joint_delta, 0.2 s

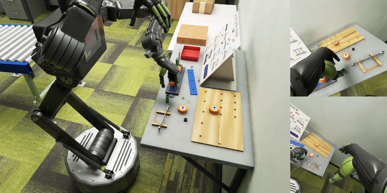R joints 125 36 -69 102 -87 110 -114, 406 -135 1281, 0 0 -100, 100 0 0, 96, tips 15 -12 123, 21 106 124, 4 106 125, -13 107 122, -28 104 102. L joints 86 33 -98 120 42 -71 102, 452 21 909, 0 -26 -97, -100 0 0, 21, tips 15 -22 124, 15 -72 126, 7 -44 74, -10 -40 66, -21 -39 60. Torso joints 400. Base. Camera 595 -816 1599, -22 71 -67, 96 27 -3

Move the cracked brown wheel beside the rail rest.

R502499499500501500501500 L564548537531592497463522t500515500i500485500m500500499l500500500 B500500500
